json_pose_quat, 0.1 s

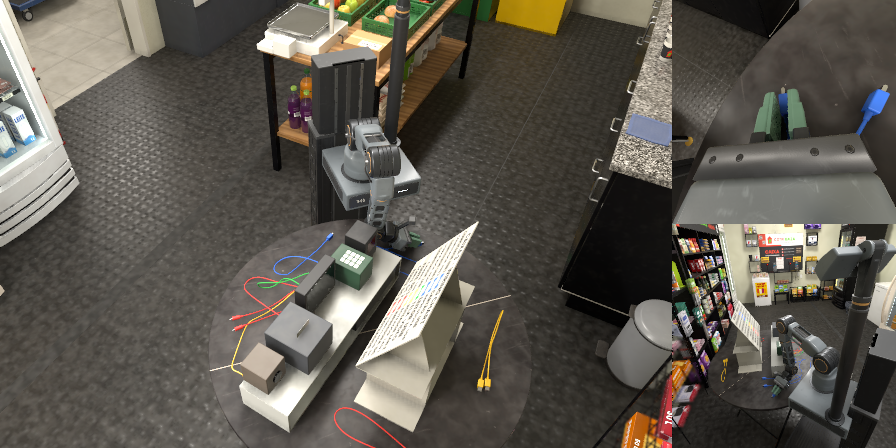R 340 113 26, 15 85 -50, 98 -18 0, 13. Base. Camera 1545 -642 1535, -66 24 -72, 33 94 1
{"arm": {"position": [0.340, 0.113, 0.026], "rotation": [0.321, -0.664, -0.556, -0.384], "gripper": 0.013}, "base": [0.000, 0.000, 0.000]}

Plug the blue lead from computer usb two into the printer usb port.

{"arm": {"gripper": 0.000}}
